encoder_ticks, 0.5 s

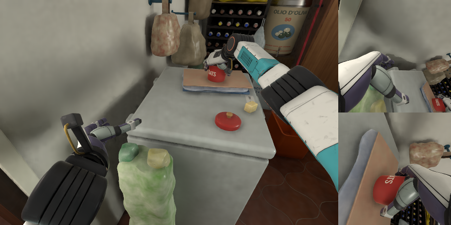R joints 79 42 -39 32 58 -47 -64, 755 -579 74, 30 -55 -78, 88 48 0, 93, tips 15 -10 122, 22 103 119, 4 105 123, -13 106 119, -28 101 99. L joints 31 12 -46 135 -12 -83 135, 494 -62 127, 57 -80 -17, -73 -59 34, 93, tips 15 10 122, 21 -103 119, 4 -105 123, -13 -106 119, -28 -101 98. Torso joints 311. Camera 148 -37 393, 73 -34 -59, -43 -90 0
2950,2525,1605,2415,2709,1513,1324,93,15,-10,122,22,103,119,4,105,123,-13,106,119,-28,101,99,2397,2182,1519,3585,1910,1103,3578,93,15,10,122,21,-103,119,4,-105,123,-13,-106,119,-28,-101,98,311

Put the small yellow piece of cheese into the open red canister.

2963,2600,1564,2585,2687,1421,1459,93,15,-10,122,21,103,119,4,105,123,-12,105,120,-28,101,99,2396,2182,1519,3585,1910,1103,3578,93,15,10,122,21,-103,119,4,-105,123,-13,-106,119,-28,-101,98,311
